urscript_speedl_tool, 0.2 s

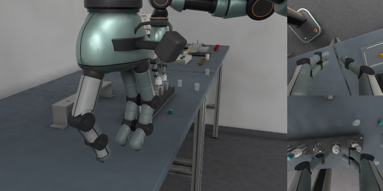R 50 207 1007, 0 100 1, 35 -1 94, 29, tips 0 -24 146, 12 23 146, -12 23 146. L -31 151 325, 0 100 0, -64 0 -77, 26, tips 0 22 146, 12 -21 146, -12 -21 147. Base. Camera 1164, 0 28 96, 100 0 0

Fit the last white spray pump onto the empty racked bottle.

speedl(in_tool([0.124, -0.106, -0.066, 0.00, 0.02, -1.52]), a=5) # right
rq_move(195) # right
set_thumb([0.000, 0.000, 0.000]) # right
set_index([0.000, 0.000, 0.000]) # right
set_middle([0.000, 0.000, 0.000]) # right
speedl(in_tool([0.000, -0.002, -0.001, 0.00, 0.00, 0.00]), a=5) # left
rq_move(202) # left
set_thumb([0.000, 0.000, 0.000]) # left
set_index([0.000, 0.000, 0.000]) # left
set_middle([0.000, 0.000, 0.000]) # left
set_base([0.000, 0.000, 0.00])
